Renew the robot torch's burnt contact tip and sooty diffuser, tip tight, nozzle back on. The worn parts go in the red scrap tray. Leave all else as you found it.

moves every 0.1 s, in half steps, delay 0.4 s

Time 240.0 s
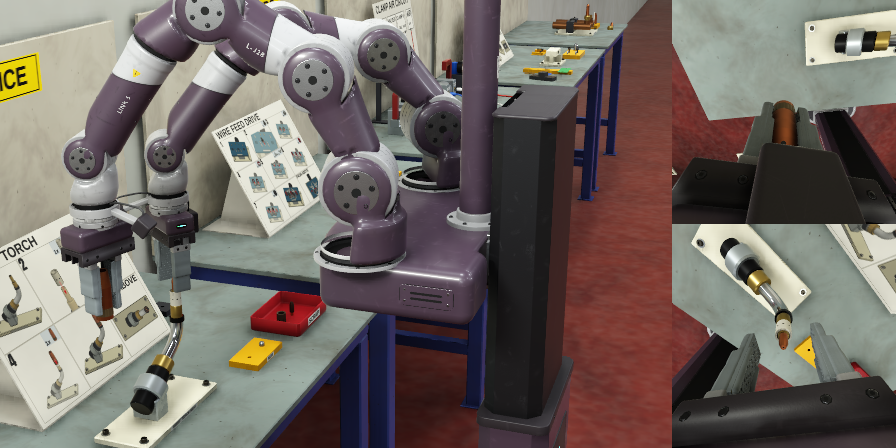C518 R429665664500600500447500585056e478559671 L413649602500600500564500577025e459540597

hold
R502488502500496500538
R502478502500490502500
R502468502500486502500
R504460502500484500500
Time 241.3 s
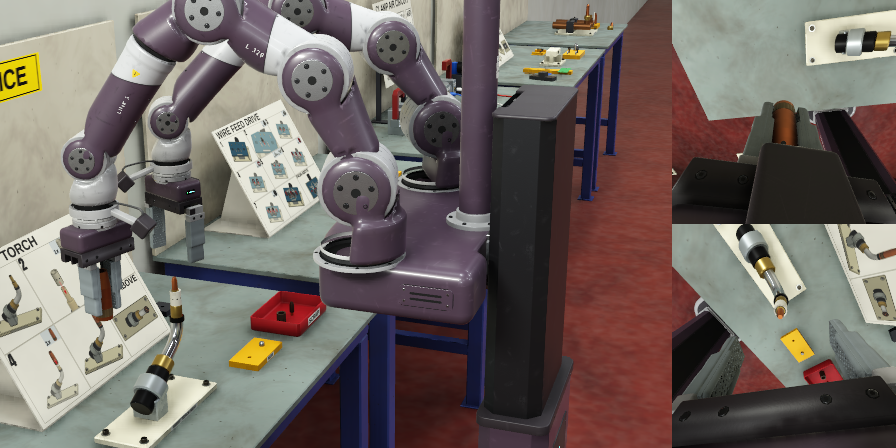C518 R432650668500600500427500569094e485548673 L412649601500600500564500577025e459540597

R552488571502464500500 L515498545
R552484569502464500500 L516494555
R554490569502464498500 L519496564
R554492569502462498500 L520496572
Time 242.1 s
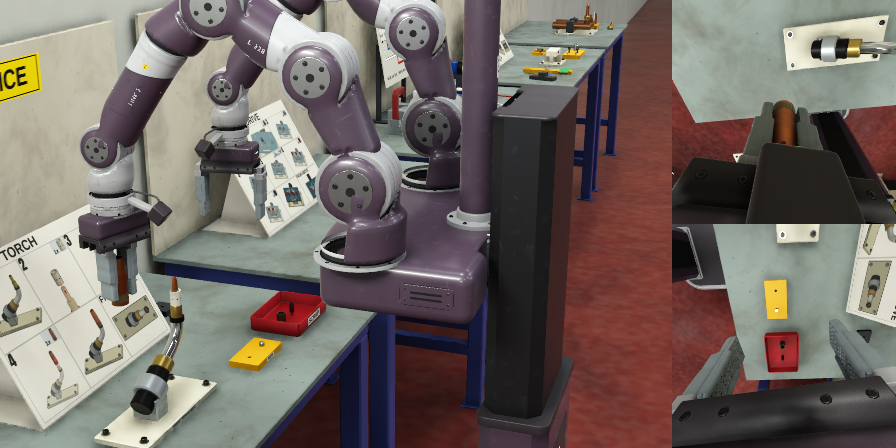C518 R454644697499600499402499520094e502536688 L417649617500600500563501577025e461539604

R551488561502468498500 L522500574
R544490554502472498500 L522498574
R535490547502476498500 L520498574
R528492537502480498500 L520498572
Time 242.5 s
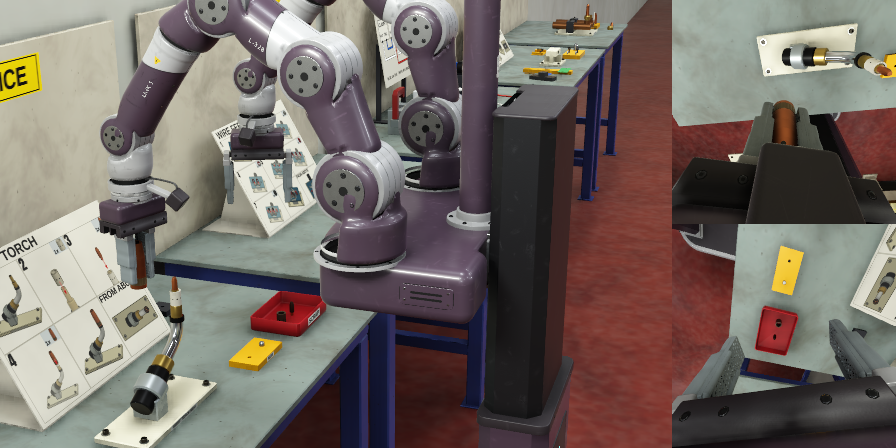C518 R465642712499600499400499492094e509534694 L421649633500600499563501577025e463540613

R521494528502486500500 L519498566
R516496518502490500500 L516500557
R511496507 L513506543
L511512529
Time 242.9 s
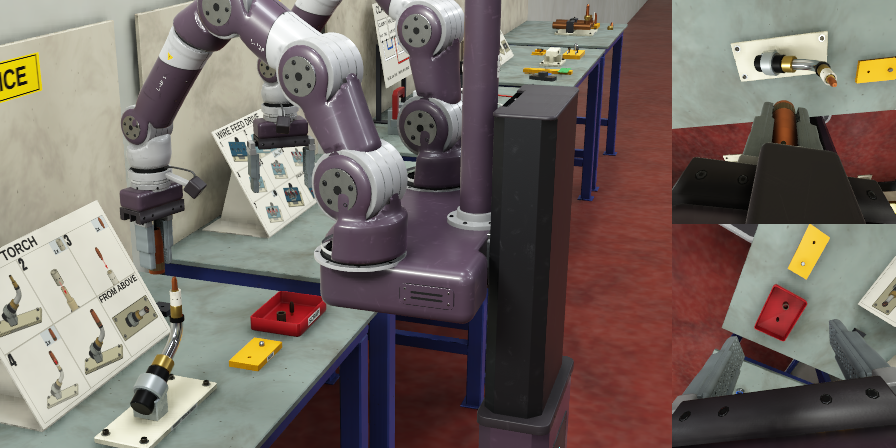C518 R475640724500600499405499470094e514532698 L425649650500600499563501577025e465542621

R502498498 L505514513
L502512504
L502506498
L502502498
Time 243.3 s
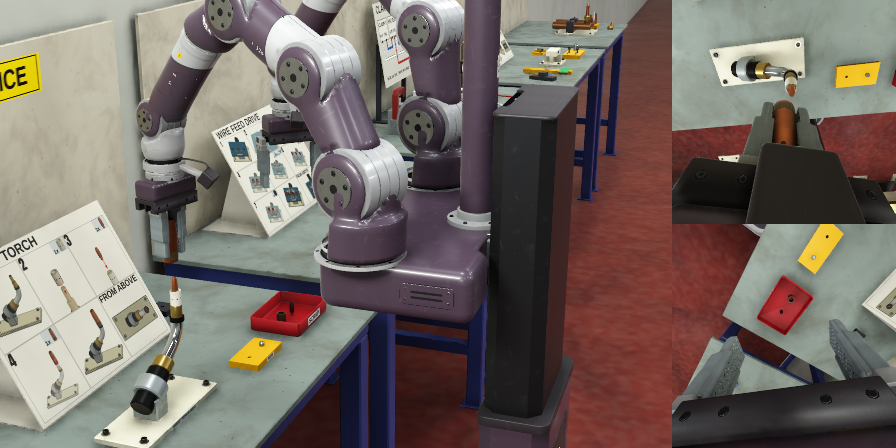C518 R478639729500600500407500462094e516532699 L429650662500600499564501577025e466545628

hold
hold
hold
hold
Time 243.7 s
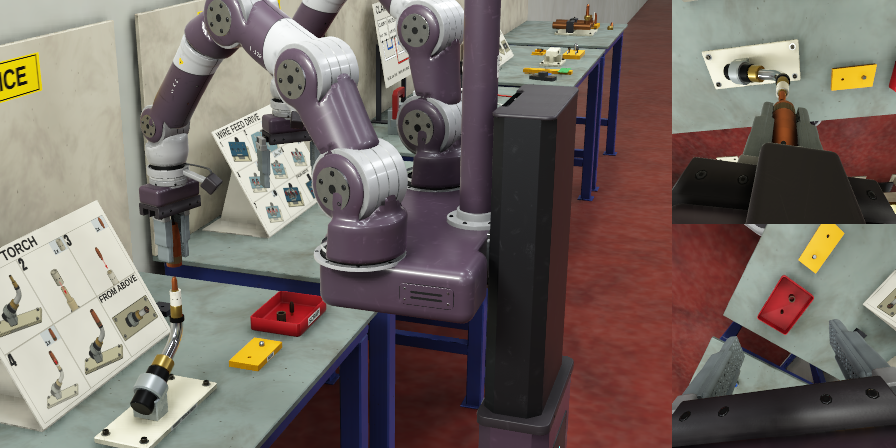C518 R478639729500600500407500462094e516532699 L429653665500600500564500577025e466547630

R500498496 L500498496
L499498494
R502498496
hold
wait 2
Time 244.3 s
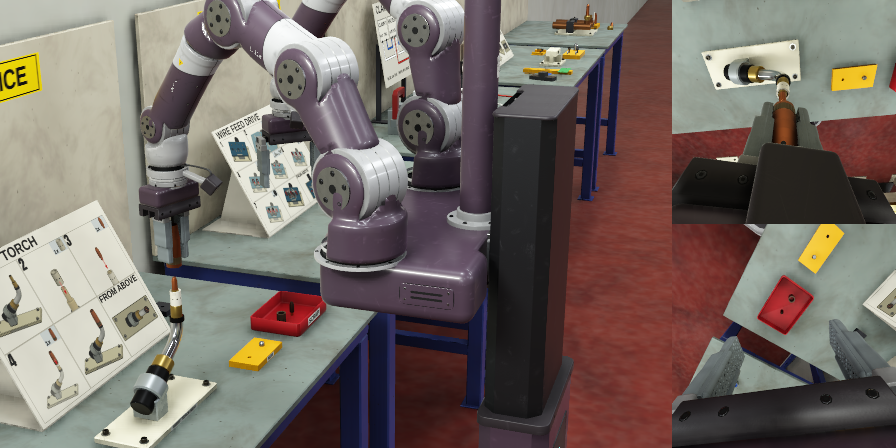C518 R478639729500600500407500462094e516532699 L429653664500600500564500577025e466547630

L502500498
L502502498
L502506498
L502510500
L500512500
L500512498
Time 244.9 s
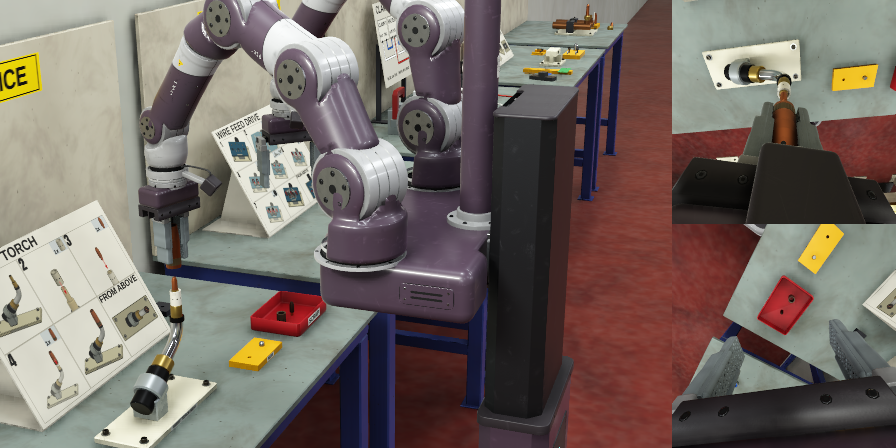C518 R478639729500600500407500462094e516532699 L429653664500600500564500577025e466547630

L502516496
L504520496
L502520498
L502520498
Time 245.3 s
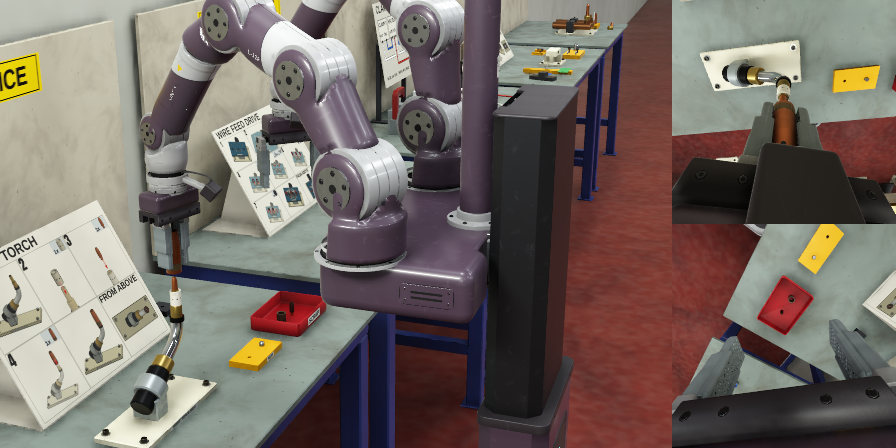C518 R478639729500600500407500462094e516532699 L429656664500600500564500577025e465549631

L502520498
L502520498
L500520498
L500520498
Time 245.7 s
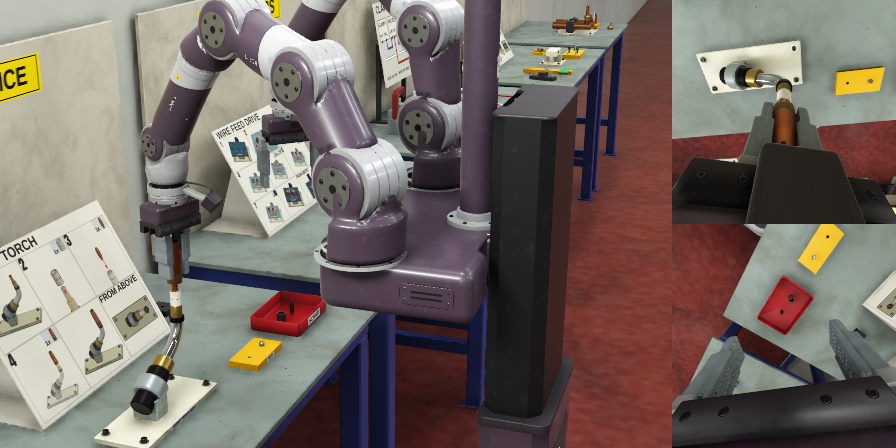C518 R478639729500600500407500462094e516532699 L429660664500600500564500577025e463551632

L502518498
L502516498
L502512498
L502510498
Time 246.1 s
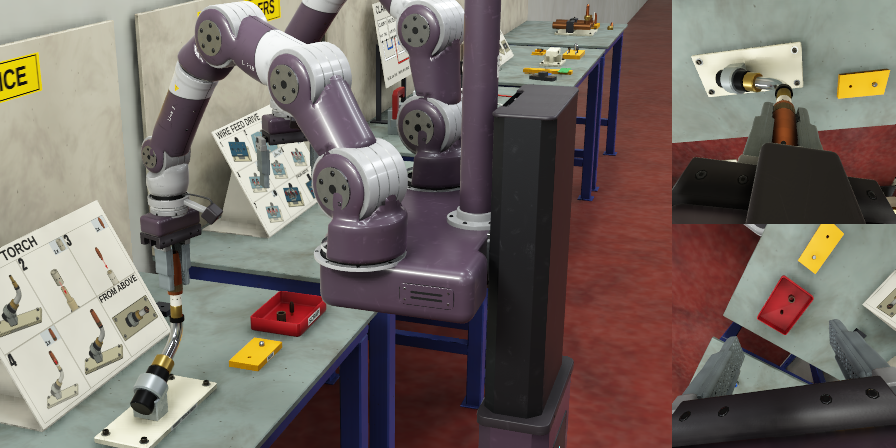C518 R478639729500600500407500462094e516532699 L429666664500600500564500577025e462554634

L502508498
L502504498
hold
L502498498
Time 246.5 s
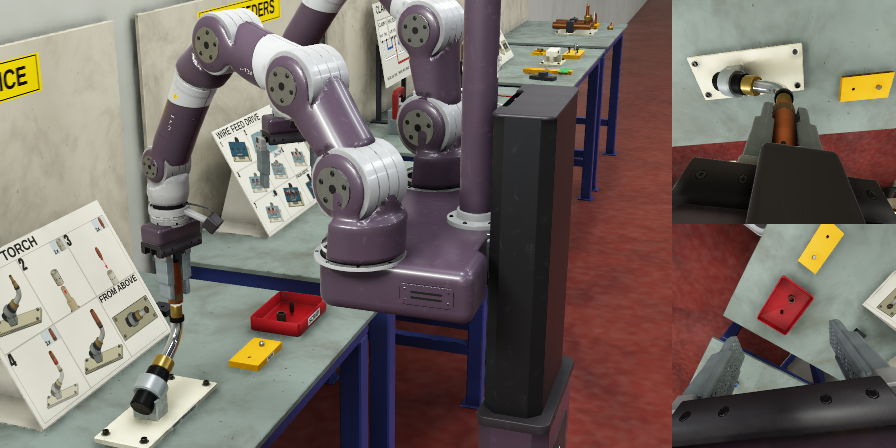C518 R478639729500600500407500462094e516532699 L429669664500600500564500577025e460557635

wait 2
L500500498500504500500
L500504498500508500500
L502506498500514500500
L502506500500520500500
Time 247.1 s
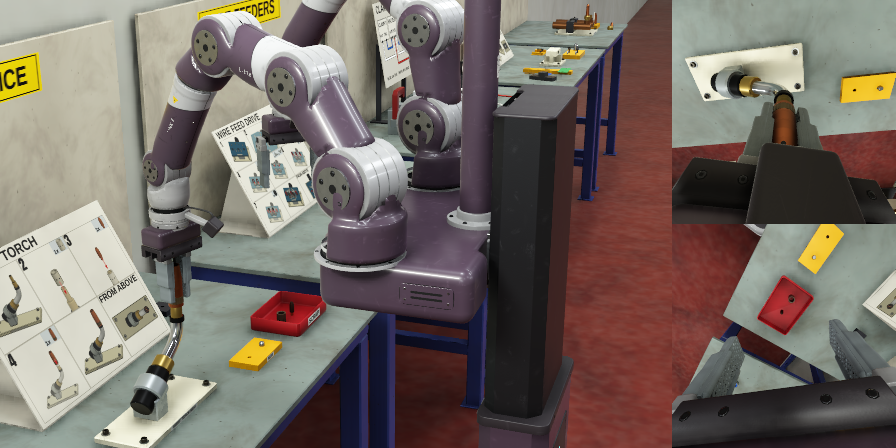C518 R478639729500600500407500462094e516532699 L429671664500600500564500577025e460558635

L502508500500520500500
L502508498502520500500
L502508500502522500500
L502508500500522500500
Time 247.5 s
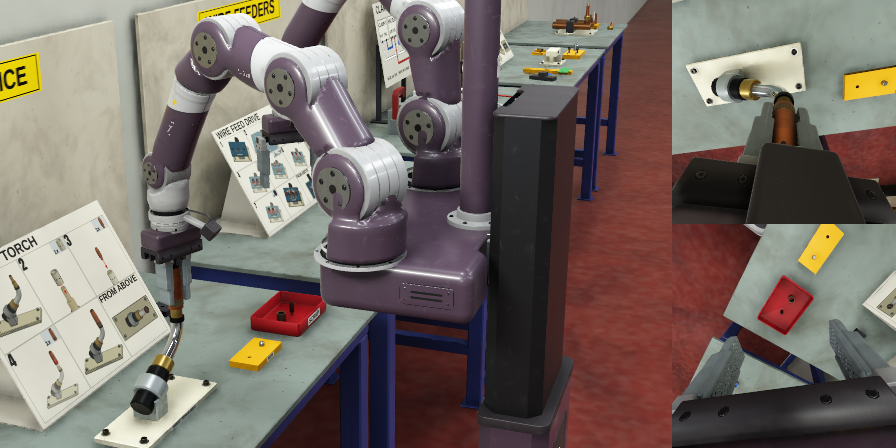C518 R478639729500600500407500462094e516532699 L429672664500600500570500572025e460559636

L502510500500520500500
L500510498500520500500
L500510498502522500500
L500512498502524500500
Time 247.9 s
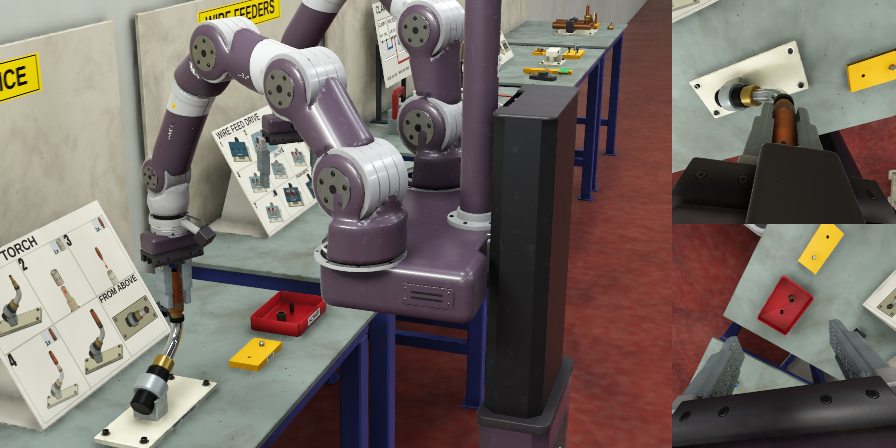C518 R478639728500600500407500462094e516532699 L429674664500600500579500561025e459560636

L500514500500524502500
L502516500500524502500
L500514500500522500500
L500512500500522500500
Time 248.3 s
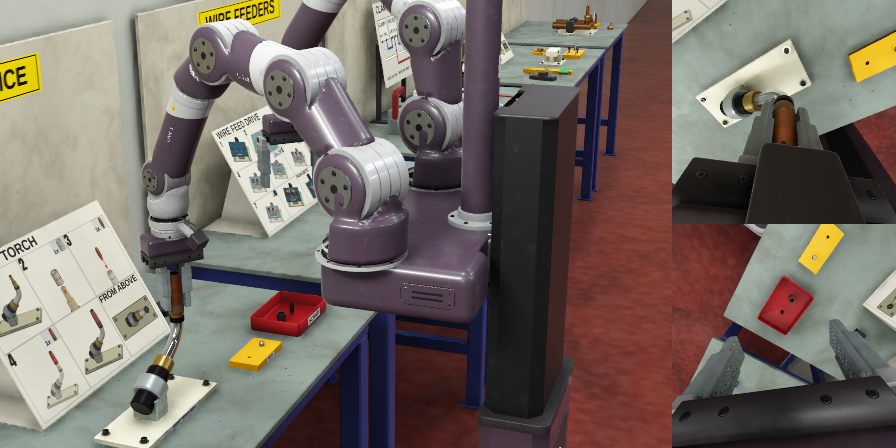C518 R478639728500600500407500462094e516532699 L429675664500600501589499546025e458561636

L500510500500522500500
L500510500500520500500
L500510500500512500500
hold
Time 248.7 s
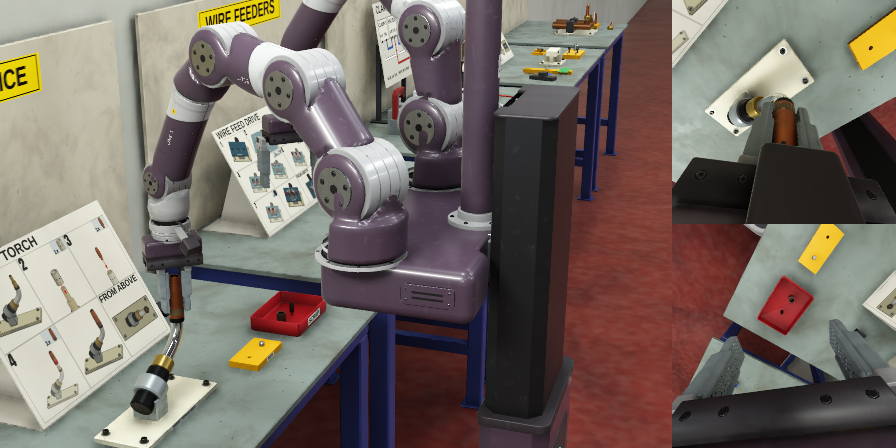C518 R478639728500600500407500462094e516532699 L429676664500600500595500530025e458562637

hold
L500506500
L500502500
L500498500
